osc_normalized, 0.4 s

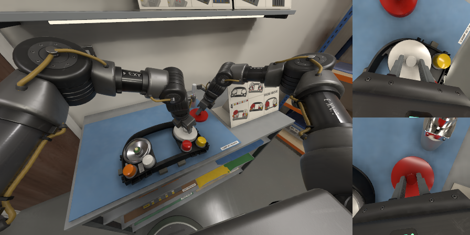R 644 -299 42, 26 22 -94, 64 -76 0, 28. L 494 -164 86, 18 -27 -95, -91 -42 -5, 40. Base. Head -14 43. Camera 130 -20 518, 71 -18 -68, -25 -97 0

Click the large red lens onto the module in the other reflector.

[-0.010, 0.069, 0.188, 0.000, 0.000, 0.000, 1.00, 0.001, 0.054, 0.213, 0.001, 0.003, 0.040, 0.08, 0.000, 0.000, 0.000, 0.000, 0.000]
